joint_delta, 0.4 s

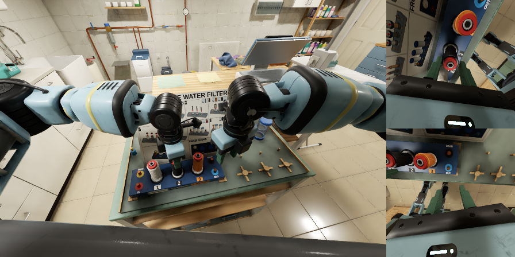R joints 115 31 -90 118 -83 90 57, 379 -89 1048, 0 0 -100, 51 -86 0, 42. L joints 113 28 -97 116 92 -84 19, 391 78 999, 0 0 -100, -93 -37 0, 42. Torso joints 472. Base. Head 3 45. Camera 150 4 1395, 71 4 -71, 5 -100 0

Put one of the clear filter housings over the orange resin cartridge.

R495523502484496506416530 L515507516506522484497501 B500500500
